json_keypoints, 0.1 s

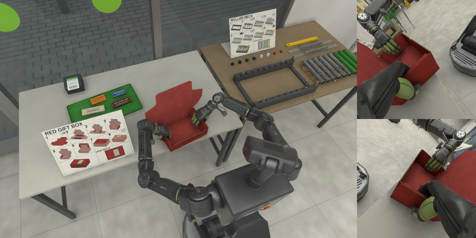R 553 -33 32, -1 6 -100, -13 99 6, 20, tips 16 32 123, 21 67 125, 4 68 124, -13 77 121, -28 67 109. L 525 225 28, 0 0 -100, 6 100 0, 3, tips 17 -42 121, 20 -61 125, 4 -58 125, -13 -55 122, -27 -54 108. Base. Camera -155 415 1319, 51 -21 -83, -35 -94 2
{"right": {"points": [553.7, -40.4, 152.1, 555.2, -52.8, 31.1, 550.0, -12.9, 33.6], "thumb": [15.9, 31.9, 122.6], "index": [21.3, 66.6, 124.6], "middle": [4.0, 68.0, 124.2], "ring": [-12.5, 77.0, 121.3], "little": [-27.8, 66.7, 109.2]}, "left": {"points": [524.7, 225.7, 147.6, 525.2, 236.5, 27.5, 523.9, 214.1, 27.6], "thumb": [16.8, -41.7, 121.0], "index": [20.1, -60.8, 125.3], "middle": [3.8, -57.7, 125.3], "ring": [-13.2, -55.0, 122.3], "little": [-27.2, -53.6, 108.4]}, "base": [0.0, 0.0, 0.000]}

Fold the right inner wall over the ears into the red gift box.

{"right": {"points": [551.7, -19.1, 148.7, 554.7, -44.2, 30.8, 551.3, -19.0, 28.1], "thumb": [16.9, 43.9, 118.6], "index": [20.2, 58.3, 122.6], "middle": [4.0, 64.7, 123.3], "ring": [-12.5, 75.0, 121.3], "little": [-27.0, 65.5, 109.2]}, "left": {"points": [524.6, 226.0, 146.3, 525.1, 236.1, 26.4, 523.9, 216.2, 26.3], "thumb": [17.5, -71.7, 103.0], "index": [19.8, -41.6, 117.0], "middle": [4.7, -44.7, 119.1], "ring": [-12.8, -52.5, 121.3], "little": [-27.2, -53.5, 108.4]}}
